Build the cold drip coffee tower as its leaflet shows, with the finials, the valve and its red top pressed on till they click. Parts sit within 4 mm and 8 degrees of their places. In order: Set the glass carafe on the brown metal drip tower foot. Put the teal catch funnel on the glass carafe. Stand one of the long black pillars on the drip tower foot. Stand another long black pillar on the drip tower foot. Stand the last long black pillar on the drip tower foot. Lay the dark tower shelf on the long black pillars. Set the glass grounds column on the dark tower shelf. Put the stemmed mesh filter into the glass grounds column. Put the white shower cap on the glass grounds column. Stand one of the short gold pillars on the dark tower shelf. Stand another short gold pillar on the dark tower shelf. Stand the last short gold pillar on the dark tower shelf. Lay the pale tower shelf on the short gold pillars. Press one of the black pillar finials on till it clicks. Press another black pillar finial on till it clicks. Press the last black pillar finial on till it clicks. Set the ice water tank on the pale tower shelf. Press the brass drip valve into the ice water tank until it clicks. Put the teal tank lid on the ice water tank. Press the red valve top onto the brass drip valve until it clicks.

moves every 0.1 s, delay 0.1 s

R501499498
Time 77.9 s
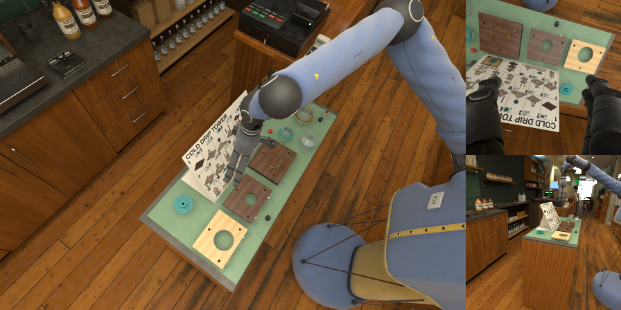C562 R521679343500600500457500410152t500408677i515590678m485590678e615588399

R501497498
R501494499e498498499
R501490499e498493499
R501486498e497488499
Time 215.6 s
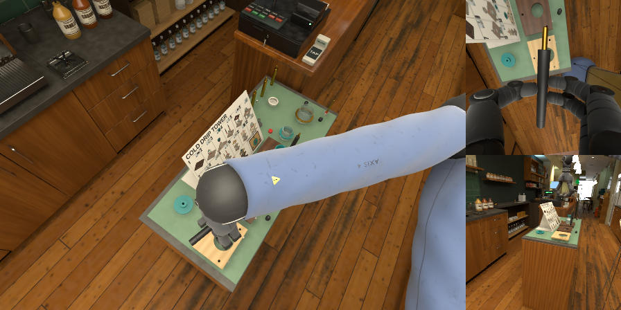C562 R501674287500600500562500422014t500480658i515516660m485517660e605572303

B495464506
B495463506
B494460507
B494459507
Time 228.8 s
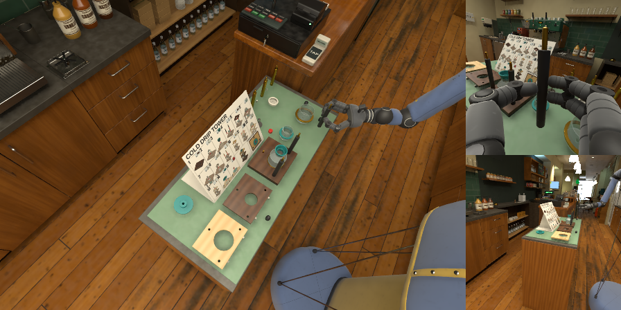C562 R619711416401512507507494600014t500480658i515516660m485516660e752603419

R500511496495514509500
R500514497498510506500e470537505
R500519498499505504500e483533500
R501522498e488529498
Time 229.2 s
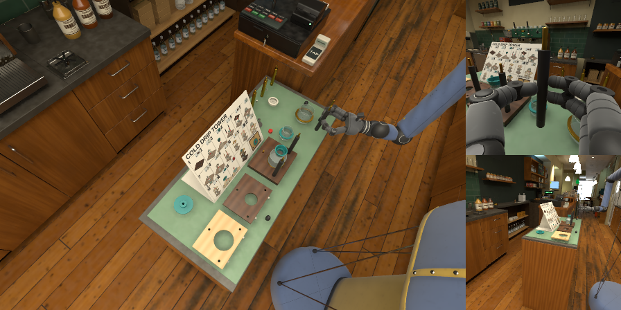C562 R619717416403502524524501597014t500480658i515516660m485516660e736616424

R501524499e491525497
R500525498e493526495
R500522498e495523495
R500512498500501499500e498513497
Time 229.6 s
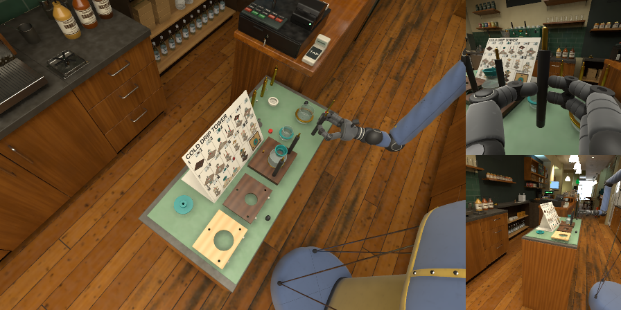C562 R620728416403500525525502597014t500480658i515516660m485516660e732628423

hold
hold
hold
hold
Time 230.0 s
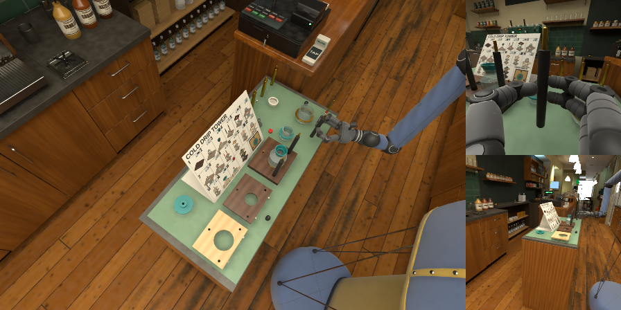C562 R620731416403501526526502597014t500480658i515516660m485516660e732631422

hold
R500499500
R501499500
hold
hold
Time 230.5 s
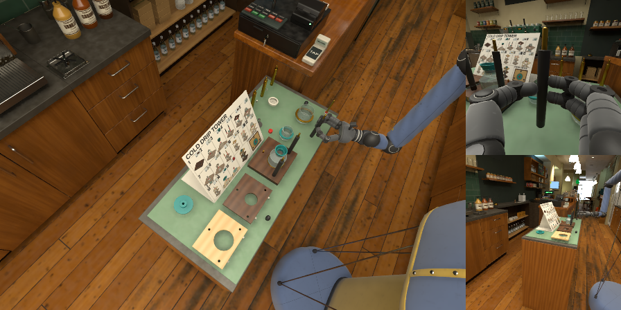C562 R620732417403501526526502597014t500480658i515516660m485516660e732631422

R500499499
R500506499e500509497
R500513498e501514495
R501509498e500512496
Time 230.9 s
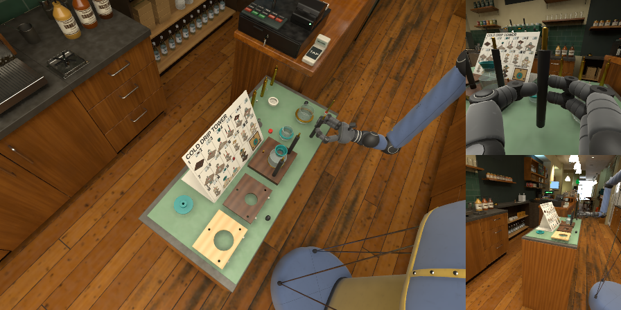C562 R620734417403501526526502597014t500480658i515516660m485516660e732632422

Re500505498
hold
hold
R499503498
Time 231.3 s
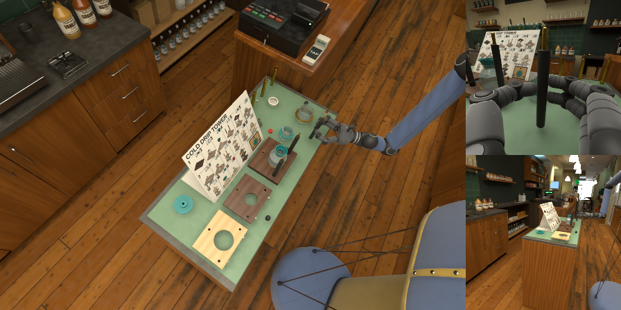C562 R620736417403501526526502597014t500480658i515516660m485516660e732635421

R498507499501500499500e501507497
R499507499e504507496
R501505498e504506497
R500504498500500499500e503506497
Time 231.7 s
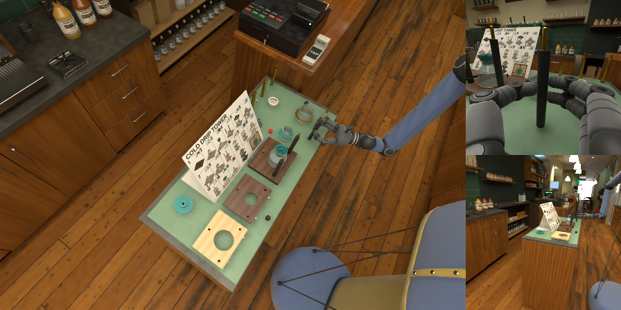C562 R619739417403502526526501597014t500480658i515516660m485516660e732637420

R500503499e503505497
Re502503498
hold
hold
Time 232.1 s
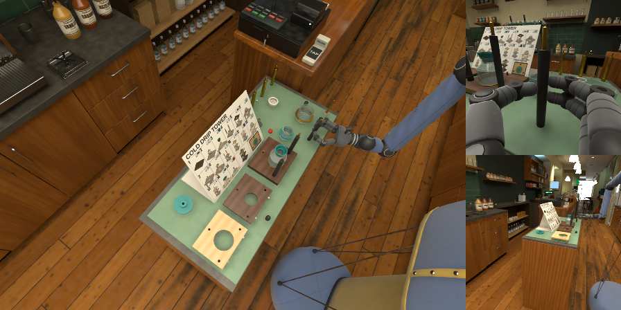C562 R619740416403502526526501597014t500480658i515516660m485516660e734639419

R500500499t500503499i500497499m500497498
Rt500501500i500499500m500499500
Rt500499500i500501500m500501500
Rt500498500i500502500m500502500
Rt500497500i500504500m500504500
Rt500497500
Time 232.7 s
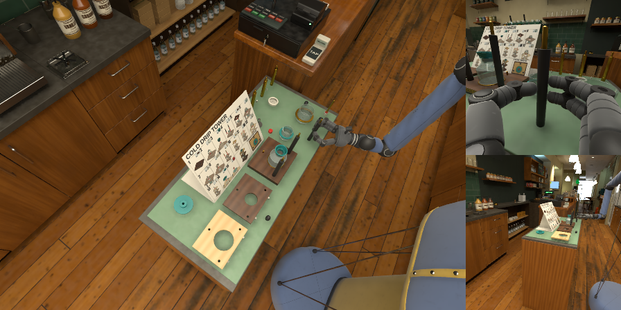C562 R619741417403502526526501597017t500478659i515517660m485518660e734639419

Ri500503500m500504500
Rt500500499i500503500m500502500
Rt500498500i500504500m500504500
Rt500494500i500508500m500507500
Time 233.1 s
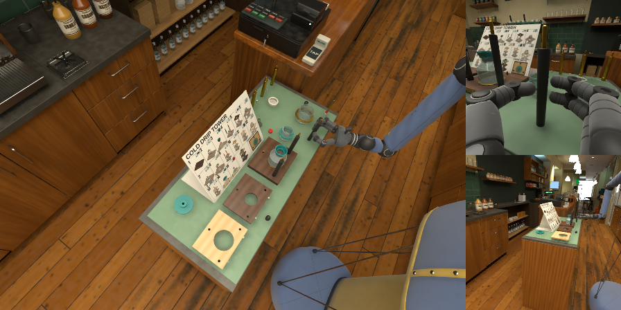C562 R619741417403502526526501597023t500476658i515521661m485522660e734639419

hold
Rt500496500
hold
hold
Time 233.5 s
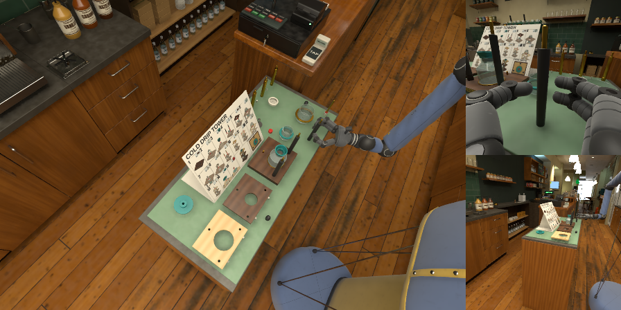C562 R619741417403502526526501597036t500470658i515529661m485528660e734639419

Rt500498500i500502500m500503500
Rt500492504i500511507m500511507
Rt500488509i500511508m500511508
Ri500509507m500509507
hold
Rt500497502
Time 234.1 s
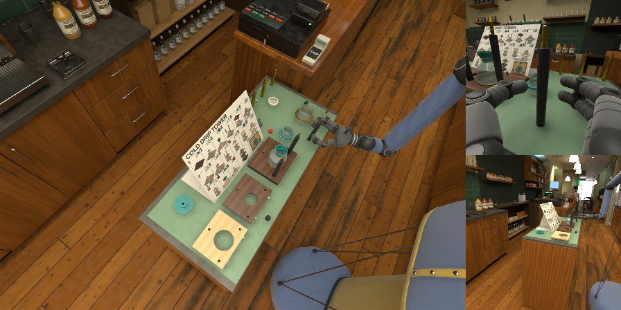C562 R619741417403502526526501597055t500461665i515538667m485538667e734639419

Rt500500501
hold
Rt500501499
hold
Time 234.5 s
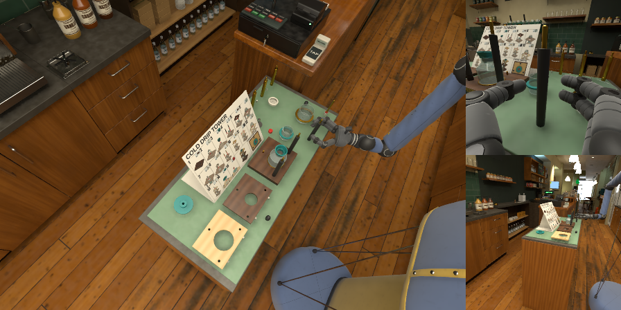C562 R619741417403502526526501597060t500458669i515541669m485540669e734639419

hold
R508498496e508502496
R516498495e517501493
R520498494e518500493
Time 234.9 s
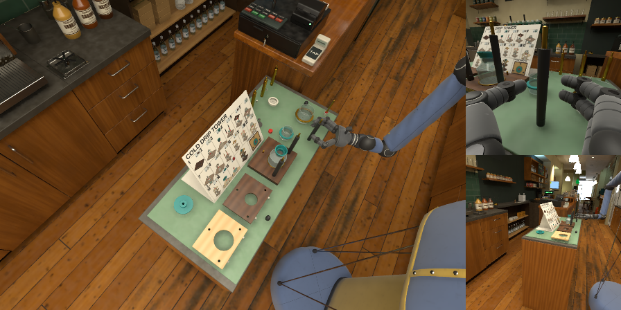C562 R620741416403502526526501597060t500458667i515541669m485540669e735639418

R519497493e517500493
R517493495e518496494
R515487495e520491494
R510475496e522484495
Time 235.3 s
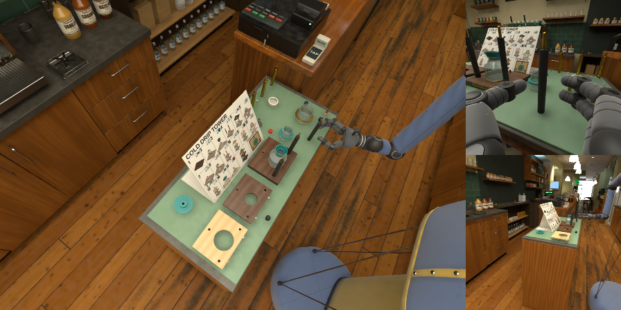C562 R629739414403503526526501597060t500458667i515541669m485540669e744637415

R505464498e522473498
R501456498e519466501
R500450498
R500449498
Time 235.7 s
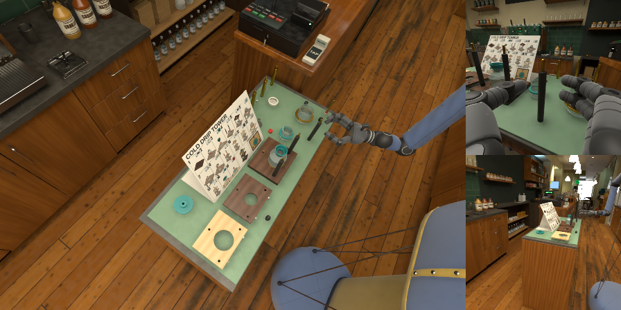C562 R631726413404503526526501596060t500458667i515541669m485540669e753625414

R500450499
R500450499
R501450498
R500454498
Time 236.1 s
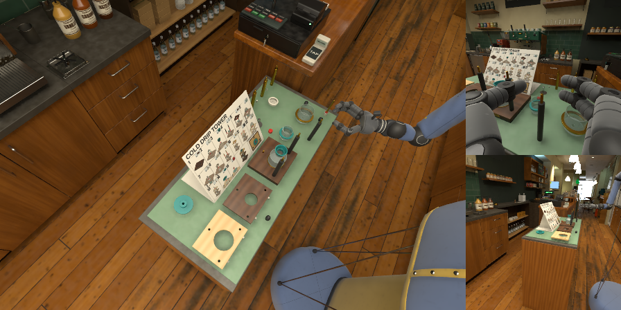C562 R631704413404503526526501596060t500458667i515541669m485540669e762607413

R500460499
R500470499
R500480499
R500489498
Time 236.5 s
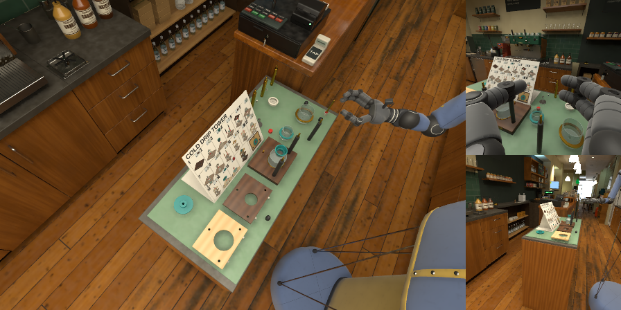C562 R631686413404503526526501597060t500458667i515541669m485540669e767592410

hold
hold
hold
hold
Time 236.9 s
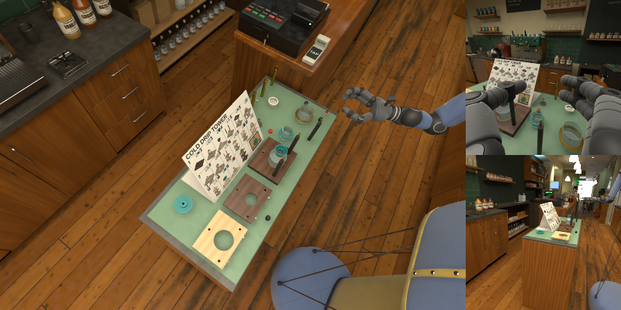C562 R631684413403503526526501597060t500458667i515540669m485540669e768590410

hold
R501498498
hold
hold
R500499498
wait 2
R499498498501497499500
R497498498502494496500
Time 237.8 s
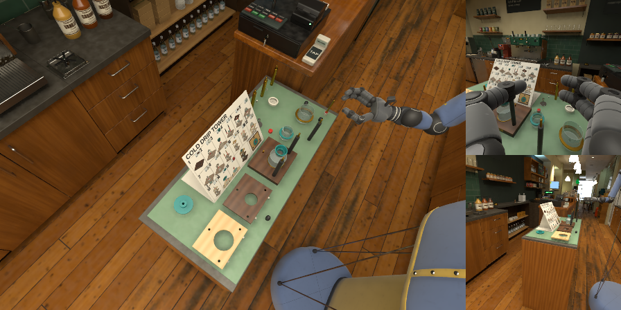C562 R631684413403502526526501597060t500458667i515540669m485540669e768590410

R496499499504490494500
R495498499505487492500
R494498499505486491500
R493498499505485490500e511479490
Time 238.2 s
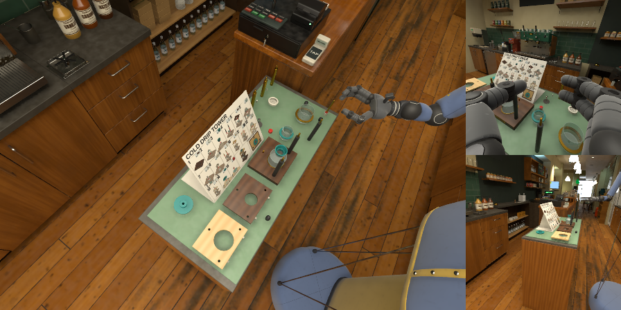C562 R629684413401509513512494599060t500458667i515540669m485540669e771583408

R493498499505484490500
R494497499505484490500
R493498499506484490500
R493498499506484490500
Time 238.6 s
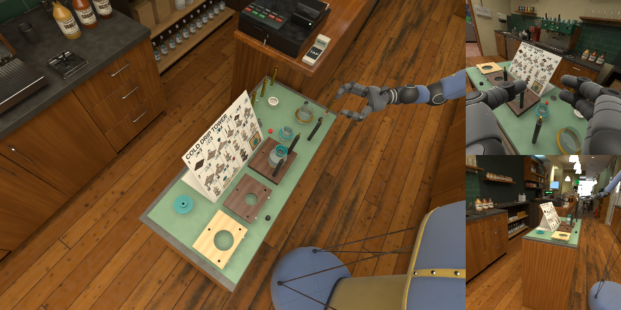C562 R626685412403523491488487598060t500458667i515540669m485540669e774575404

R493498499505485489500
R492497499505485490500
R492497499506484490500
R492498499506485490500
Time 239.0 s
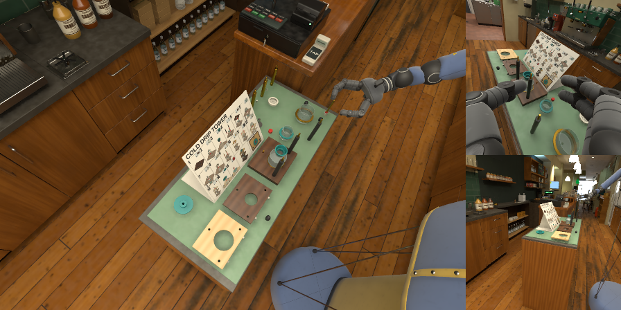C562 R623685412412537472464483592060t500458667i515540669m485540669e774573404

R492498498506485490500
R492498498505484490500
R491498498505485490500
R491498498506485490500
